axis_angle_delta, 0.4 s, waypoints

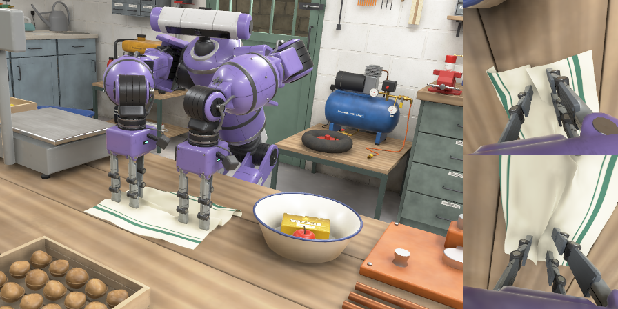R 708 204 822, 0 0 -100, 100 7 0, 36. L 691 394 822, 0 1 -100, 100 7 0, 36. Camera 1435 914 1264, -81 -49 -31, -53 84 7

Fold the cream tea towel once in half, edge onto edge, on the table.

right position: 0.1 0.3 -0.6; gripper: 1.6
left position: 0.1 -0.2 -0.6; rotation: -0.93 0.29 -0.25 0.3; gripper: 1.6
